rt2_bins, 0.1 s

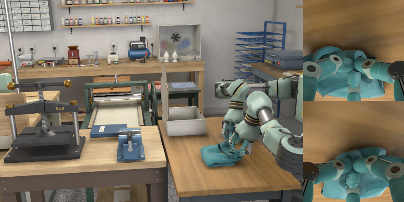R 431 -48 45, 20 25 -95, 17 94 28, 1, tips 0 -10 144, 8 4 142, -7 3 142. L 429 53 45, 21 -23 -95, -23 93 -28, 2, tips 0 10 143, 7 -4 142, -8 -4 143. Base. Camera 853 1266 622, -6 -96 -27, -100 7 -3

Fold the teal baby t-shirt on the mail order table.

0 127 128 126 128 125 128 222 128 128 128 128 128 128 128 128 128 127 128 126 128 126 128 223 128 128 128 128 128 128 128 128 128 128 128 128
